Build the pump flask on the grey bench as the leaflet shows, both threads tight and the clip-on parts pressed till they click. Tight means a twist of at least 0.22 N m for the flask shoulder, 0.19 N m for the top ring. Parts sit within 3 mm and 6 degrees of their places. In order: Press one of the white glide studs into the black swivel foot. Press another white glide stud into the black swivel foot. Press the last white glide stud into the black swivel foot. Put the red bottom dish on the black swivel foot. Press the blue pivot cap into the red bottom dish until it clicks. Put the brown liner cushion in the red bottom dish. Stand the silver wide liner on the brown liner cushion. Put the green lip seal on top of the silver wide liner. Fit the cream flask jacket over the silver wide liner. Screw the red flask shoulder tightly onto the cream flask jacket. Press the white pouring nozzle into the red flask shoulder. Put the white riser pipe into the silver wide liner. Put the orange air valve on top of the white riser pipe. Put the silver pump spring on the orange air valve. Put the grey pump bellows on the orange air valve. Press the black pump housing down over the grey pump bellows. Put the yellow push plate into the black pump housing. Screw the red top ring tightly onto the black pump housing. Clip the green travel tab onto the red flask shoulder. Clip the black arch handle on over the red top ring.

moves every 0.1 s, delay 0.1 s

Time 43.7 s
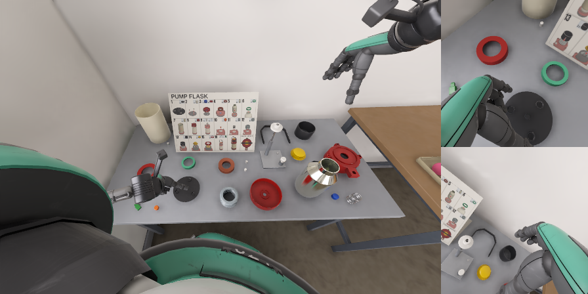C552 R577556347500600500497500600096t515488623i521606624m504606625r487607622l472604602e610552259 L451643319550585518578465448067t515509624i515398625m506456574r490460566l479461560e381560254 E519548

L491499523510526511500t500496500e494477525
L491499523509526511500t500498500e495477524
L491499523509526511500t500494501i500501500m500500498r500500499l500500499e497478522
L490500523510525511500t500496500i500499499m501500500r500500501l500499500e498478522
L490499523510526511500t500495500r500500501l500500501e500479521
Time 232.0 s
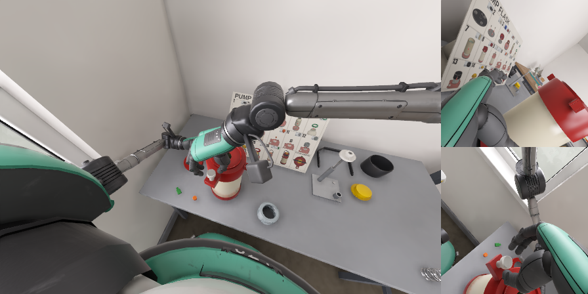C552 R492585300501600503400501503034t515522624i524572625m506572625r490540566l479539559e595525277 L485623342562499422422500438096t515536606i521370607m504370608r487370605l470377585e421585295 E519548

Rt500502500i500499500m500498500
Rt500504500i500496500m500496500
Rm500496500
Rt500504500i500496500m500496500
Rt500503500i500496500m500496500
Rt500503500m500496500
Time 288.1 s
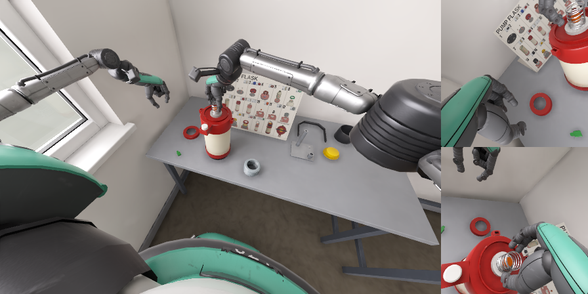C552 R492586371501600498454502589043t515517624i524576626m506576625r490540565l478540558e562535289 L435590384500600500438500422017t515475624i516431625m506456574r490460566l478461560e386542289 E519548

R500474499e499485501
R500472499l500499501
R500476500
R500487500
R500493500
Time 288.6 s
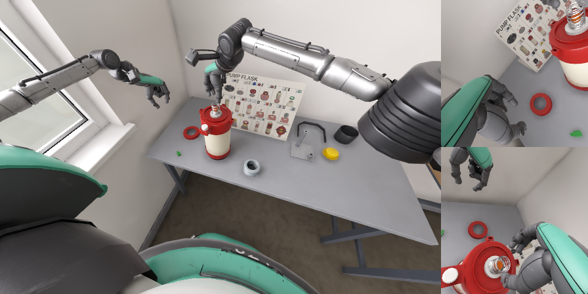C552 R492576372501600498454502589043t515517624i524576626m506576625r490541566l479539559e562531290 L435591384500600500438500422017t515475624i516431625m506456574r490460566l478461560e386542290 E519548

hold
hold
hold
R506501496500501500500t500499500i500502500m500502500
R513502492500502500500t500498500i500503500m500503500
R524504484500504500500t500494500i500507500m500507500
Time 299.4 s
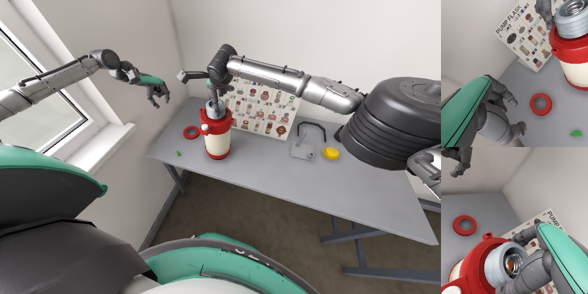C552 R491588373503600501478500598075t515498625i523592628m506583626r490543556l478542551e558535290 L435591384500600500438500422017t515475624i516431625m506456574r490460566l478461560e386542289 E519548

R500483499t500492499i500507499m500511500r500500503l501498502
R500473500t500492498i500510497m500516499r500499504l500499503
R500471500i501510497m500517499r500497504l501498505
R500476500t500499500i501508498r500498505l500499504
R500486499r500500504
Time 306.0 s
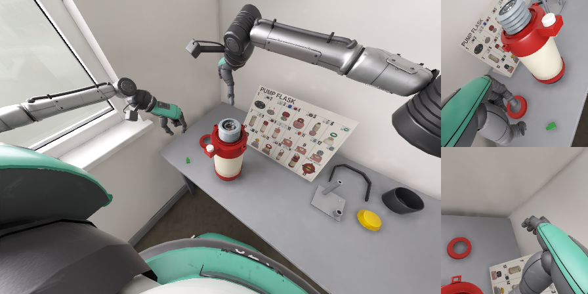C552 R505572368503600502482499598096t515466608i521629608m504629610r488629607l470623586e571527288 L452606357500600500404500471017t515475624i516431625m506456574r490460566l478461560e384541285 E519548

R553514479499505500500m500499500l500499501e548504479
R552514479499505500500t500503502i500497502m500499500r500497502l501498503e545505476
R553515479499505500500t500503503i500497503m500498502l500499502e543506474
R554514480499505500500t500504504i500497503m500497504r499498502l501498503e541506471
R554514480499505500500t500501501i500502499m500501499e538507469
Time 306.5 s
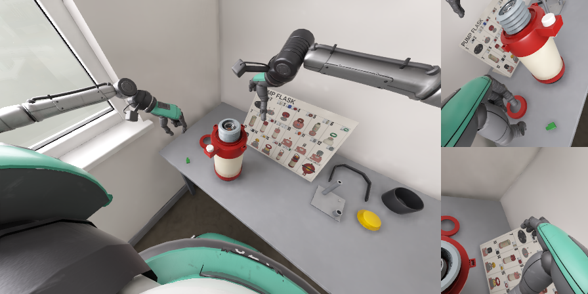C552 R534580357503600501491499600096t515470612i521625611m504626612r488625609l470621588e599530274 L452606357499600500404499471017t515475624i516431625m506456574r490460566l478461560e384541285 E519548

R553513479500505500500t500503502i500499501m500499500r500498502l501497503e535506467
R553514479500505500500t500502501i500497503m500497503e532506465
R553514479499505500500t500503502i500495504m500496504r500497502l501498502e529505464
R553514479499505500500i500496503m500496503l500499501e525505464
R552515479499504500500t500502501m500499499r500497502l500498502e524505461
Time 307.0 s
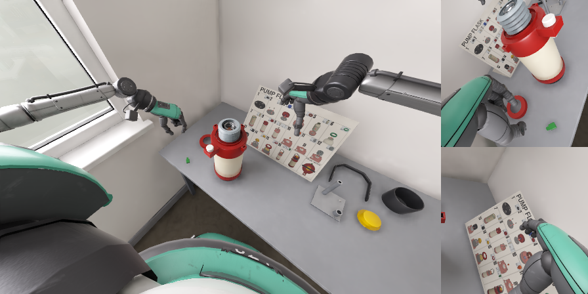C552 R560587347502600501500499600096t515473614i521621615m504622615r487622612l472618592e615533257 L452606357499600500404499471017t515475624i516431625m506456574r490460566l478461560e384541285 E519548

R553514480500504500500t500498499i500498501m500498501l500499501e521505460
R553514480500505500500t500501501i500497502m500497503r500497502l500498502e518502461
R553514479500505500500
R552514479500505500500t500503502i500497502m500496503r500498502l500497502
R552514479499505500500t500504503
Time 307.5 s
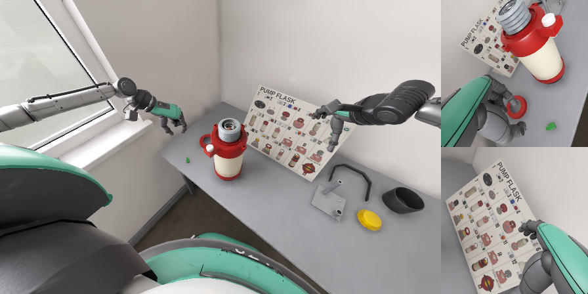C552 R587594337502600501508499600096t515475616i521617617m504618618r488618615l472615595e624535237 L452606357499600500404499471017t515475624i516431625m506456574r490460566l478461560e384541285 E519548

R553514480499505500500t500504502i500498501m500499500r500498502l500498502
R553514479500505500500t500500499i500500501m500499501r500498501
R553514479500505500500t500503501i500497502m500497502r500497501l500498502
R553514479500505500500t500504502i500499501m500499501r500498501
R552515480500505500500t500499500i500498501m500499501r500498501
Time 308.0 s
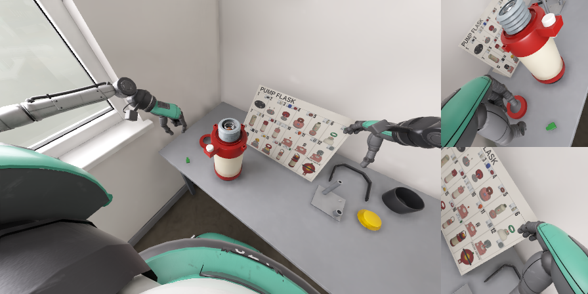C552 R613601328501600500516499599096t515480618i521614619m504615620r488615617l472612597e626536221 L452606357499600500404499471017t515475624i516431625m506456574r490460566l478461560e384541285 E519548

R552518479500505500500t500502501r500498501l500498501
R551519480500505500500t500504502i500496502m500497501
R551521480500505500500t500499500i500498501m500498501
R550522480500505500500t500500499m500499500e500498493
R550524480500505500500t500509502i500495502m500497501
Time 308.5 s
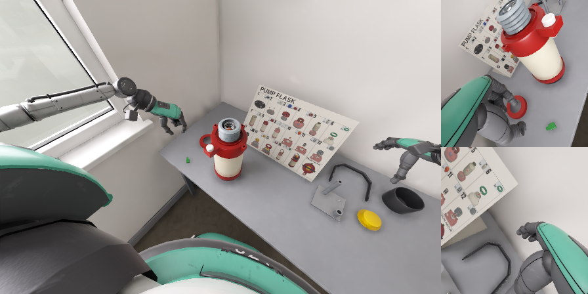C552 R638611318501600500525500597096t515480619i521612621m504613621r488613618l472610598e626537213 L452606357499600500404499471017t515475624i516431625m506456574r490460566l478461560e384541285 E519548

R549523481500505500500t500502501i501500500m499500500
R548526480500505500500t500507503i500497501m500498501
R548525481500505500500t500512504i500494502m500497501
R549526481500505500500t500496499i500502499m500501500
R546526482500505500500
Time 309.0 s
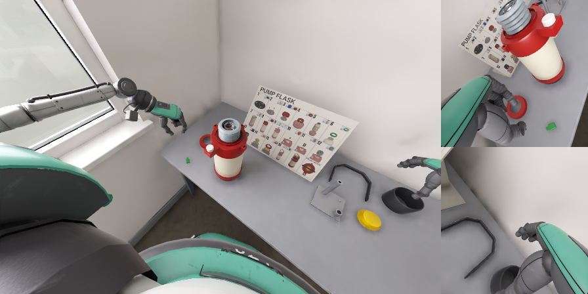C552 R663624309500600500533500594096t515491623i521607622m504610622r488613618l472610598e626540215 L452606357499600500404499471017t515475624i516431625m506456574r490460566l478461560e384541285 E519548

R541527484500505500500
R530526488
R516522494
R505515498
R500507500
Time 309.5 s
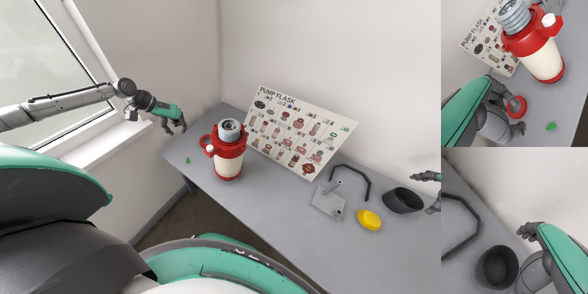C552 R675635304499600500537500593096t515482620i521611620m504612622r488613618l472610598e625546221 L452606357499600500404499471017t515475624i516431625m506456574r490460566l478461560e384541285 E519548

hold
hold
R501507500500501499500
R502514501
R502523502
R502527502
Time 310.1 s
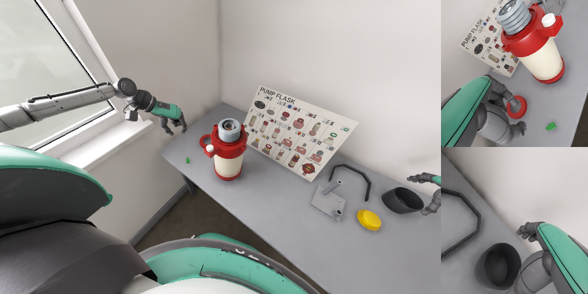C552 R676639304500600500538500593096t515482620i521611620m504612622r488613618l472610598e625548223 L452606357499600500404499471017t515475624i516431625m506456574r490460566l478461560e384541286 E519548

R501526500
R500520499
R500511499
hold
hold
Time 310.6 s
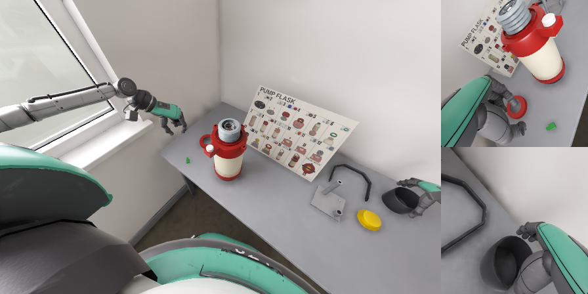C552 R676650304500600500538500593096t515482620i521611620m504612622r488613618l472610598e622556228 L452606357499600500404499471017t515475624i516431625m506456574r490460566l478461560e384541285 E519548

Rt500503502i500500501m500497502r500498501l500497503
Rt500505503i500497502m500495503r500496503l500495504
Rt500505503i500495503m500495503
Rt500507503i500494503m500495502r500496502l501495503
Rt500506502i500495503m500494501r500494501l501496502
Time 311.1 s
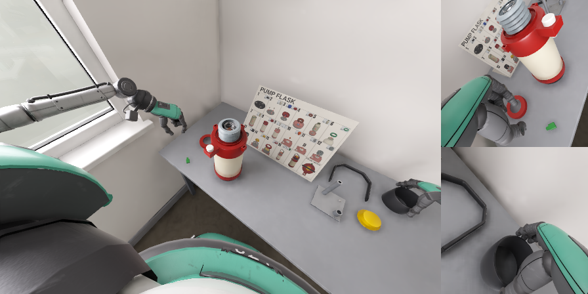C552 R676650304500600500538500593096t515487623i521608623m504607625r488609621l472604602e622556228 L452606357499600500404499471017t515475624i516431625m506456574r490460566l478461560e384541285 E519548

Ri500495502m500495500
Rt500506501m500496500r500495500
Rt500502501i501500500m500495500r500494500l500501500
Rt500499500i500501500m500495500r500494500
Rm500495500r500494500
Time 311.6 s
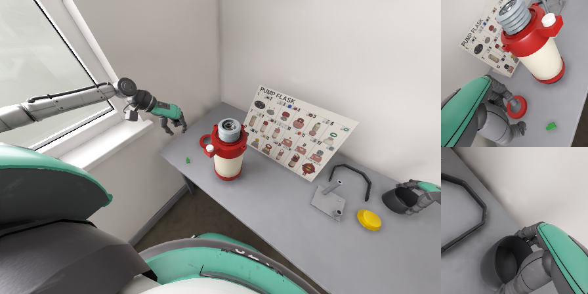C552 R676650304500600500538500593094t515492624i521604625m504599625r488600621l472603603e622556228 L452606357499600500404499471017t515475624i516431625m506456574r490460566l478461560e384541285 E519548

Rt500502501i500499500m500501500r500497500l500498501
Rt500517503i500493502m500498500l500494503
Rt501531503i499486503m500494500
Rt501538501i499481504m500488500
R500496501t501533501i499480504m500486500r500497501
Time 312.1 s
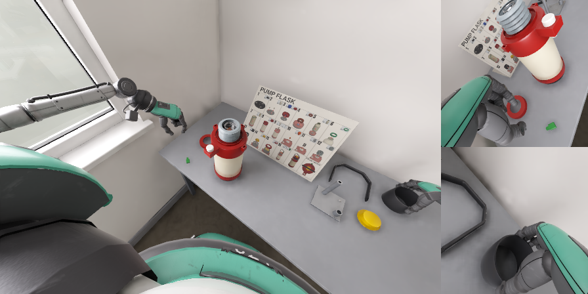C552 R676649304500600500538500593087t515499626i521602625m504600625r488597621l472597606e622556228 L452606357499600500404499471017t515475624i516431625m506456574r490460566l478461560e384541285 E519548

R500491501t500531500i499478504m501484500r500492501
R500486501m501485500r500493501
R500484500t501534500i499480504m501487500r500496500
R500486499r500499500
hold
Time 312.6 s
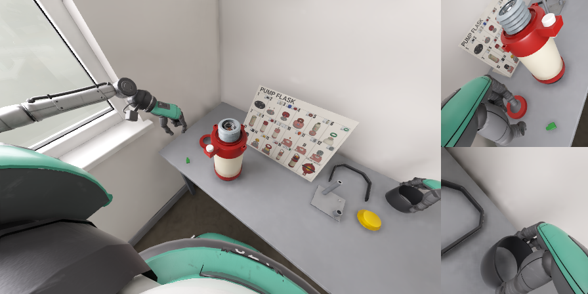C552 R676644304500600500538500593088t515496625i521601626m504597626r487593622l472597606e623552226 L452606357499600500404499471017t515475624i516431625m506456574r490460566l478461560e384541285 E519548

R500497500i499481503m501489499r500501500
hold
Rr501499500
R499499500i498482503r500497500
R496494501500498500500e502493498
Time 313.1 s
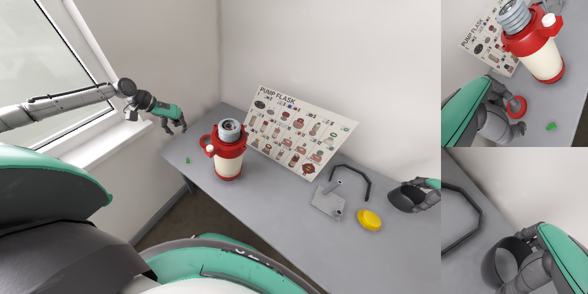C552 R676643304500600500538500593088t514496625i522601626m504597626r488593622l472597606e624552225 L452606357499600500404499471017t515475624i516431625m506456574r490460566l478461560e384541285 E519548

R492488502500495500500m501490500r500501500e503489494
R484476504500491500500e505483487
R477466505500488500500
R471457506501485501500r500498500
R468454507501484501500
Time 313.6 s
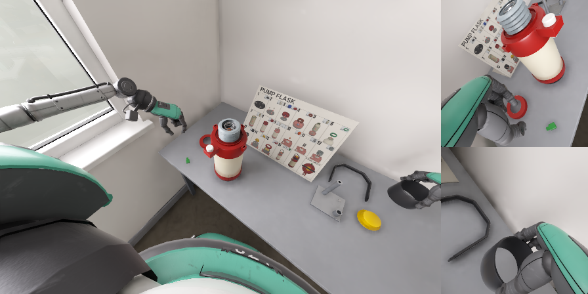C552 R668631306500600501522499597088t514496625i522601626m504597626r488594622l472597606e626544218 L452606357499600500404499471017t515475624i516431625m506456574r490460566l478461560e384541285 E519548

R467452508500483501500
R466452508500483501500t503536500r500501500
R467451508500482501500
R467452507500482502500
R466452508500482502500r500498500
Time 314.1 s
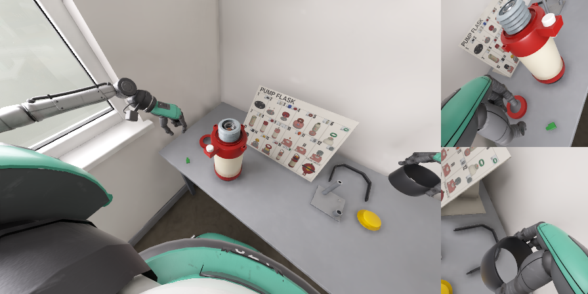C552 R651607310499600501493499600088t515496625i522601626m504596626r487594622l472597606e626537210 L452606357499600500404499471017t515475624i516431625m506456574r490460566l478461560e384541285 E519548

R465453508500483502500
R463455509500482501500
R460458509501482501500r500502500
R455463511501485501500
R451469512500490501500r500501500
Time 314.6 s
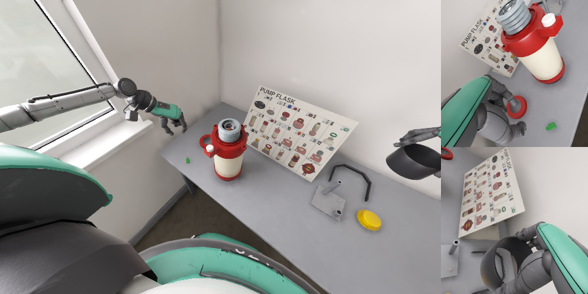C552 R632586314498600502465497594088t515496625i521601626m504596626r487595622l472597606e626534209 L452606357499600500404499471017t515475624i516431625m506456574r490460566l478461560e384541285 E519548

R448476512r500497500
R446481512e501496507
R445486513r500499500e501496510
R444490513r500502500e501496514
R443493513500499501500
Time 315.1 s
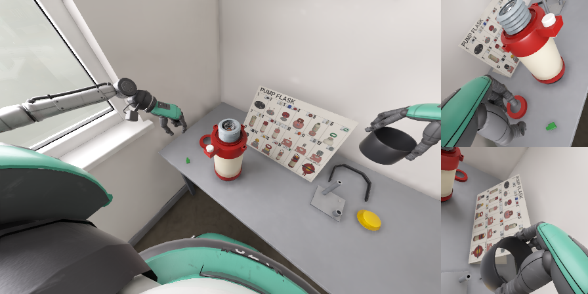C552 R606578320498600501461498592088t515496625i522601626m504596626r487594622l472597606e627533214 L452606358499600500404499471017t515475624i516431625m506456574r490460566l478461560e384541286 E519548

R443493513
R444492513r500497500
R444492513
R444492513r500499500
R443493513501500501500r500503500e494495536
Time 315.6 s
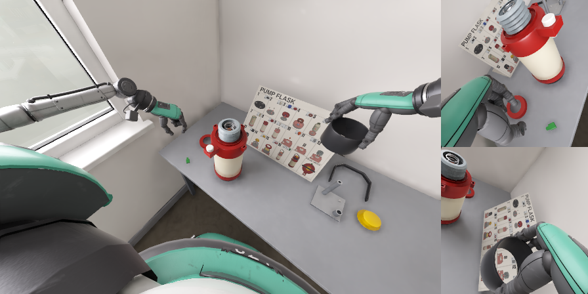C552 R577574326497600501460498592088t515496625i521601626m504596626r487593622l472597606e626533227 L452606357499600500404499471017t515475624i516431625m506456574r490460566l478461560e384541285 E519548

R443493513
R443493512r501500500
R443493512r501495500
R444492513
R444492513t503536500r500501500e478493545
